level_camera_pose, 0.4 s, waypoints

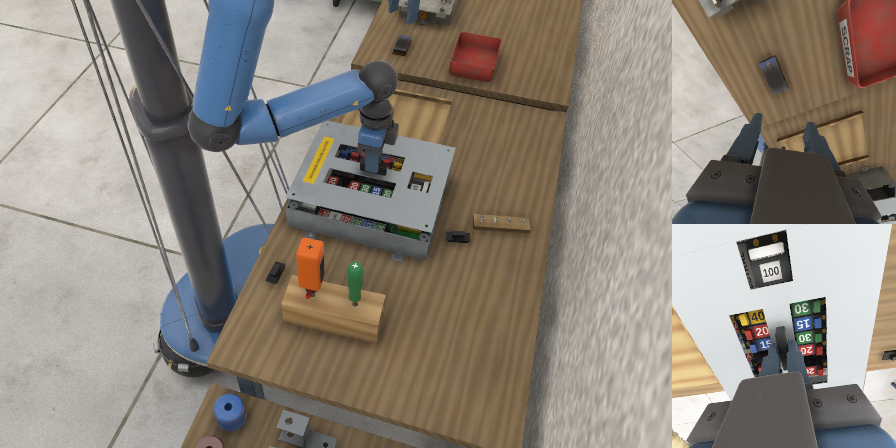R 82 979 969, 1 100 0, -30 0 -95, 14. L 177 936 1486, 0 100 0, 63 0 -78, 60. Base. Camera 1102, 0 78 63, 100 0 0
R520745492501600500470500405014 L544734621500600500563500422060 B500500500

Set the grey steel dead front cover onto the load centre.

R520746492501600500470500405000
